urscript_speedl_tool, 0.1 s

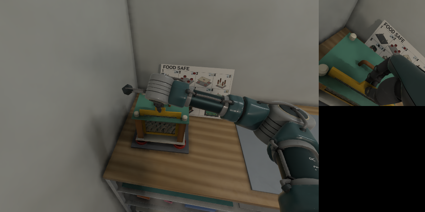R 1 448 446, 2 100 5, 12 -5 99, 1, tips 14 39 124, 23 55 125, 6 55 126, -10 43 56, -22 42 51. Base. Head -4 44. Camera 716, 0 70 72, 100 0 0

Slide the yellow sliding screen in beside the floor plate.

speedl(in_tool([0.001, -0.005, 0.054, 0.00, 0.00, 0.00]), a=5)
rq_move(255)
set_thumb([0.000, 0.000, 0.000])
set_index([0.000, 0.000, 0.000])
set_middle([0.000, 0.000, 0.000])
set_ring([0.000, 0.000, 0.000])
set_little([0.000, 0.000, 0.000])
set_base([0.000, 0.000, 0.00])
set_head([0.00, 0.00])
